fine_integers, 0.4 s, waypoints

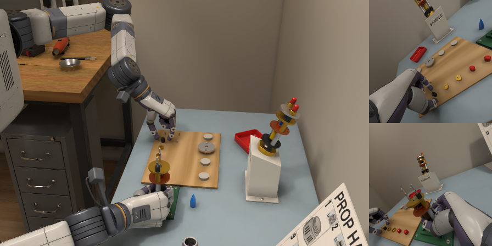R 539 -107 864, 5 93 -36, 99 -1 12, 7, tips 22 31 124, 17 63 125, 6 43 72, -10 40 64, -21 39 58. L 505 162 848, 2 0 -100, -100 0 -2, 12, tips 15 -29 124, 15 -66 126, 7 -44 71, -10 -40 63, -21 -39 57. Base. Camera 677 -840 1475, -9 86 -50, 99 11 1
53901,-10657,86412,-14437,-15527,-11238,731,2210,3089,12367,1693,6301,12496,581,4339,7214,-1014,4004,6448,-2114,3889,5815,50528,16240,84772,-22078,22104,-246,1154,1464,-2851,12436,1513,-6598,12576,671,-4413,7062,-987,-4002,6262,-2133,-3860,5700,0,0,0

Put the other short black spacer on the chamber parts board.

53853,-10637,85091,-14577,-15555,-10959,830,1482,2960,12393,1498,6338,12510,624,4339,7186,-1025,4020,6426,-2099,3933,5764,50739,15562,88736,-22095,22117,-212,1103,1462,-2867,12436,1438,-6526,12562,571,-4413,7262,-985,-4008,6592,-2133,-3860,5900,-6,1,0
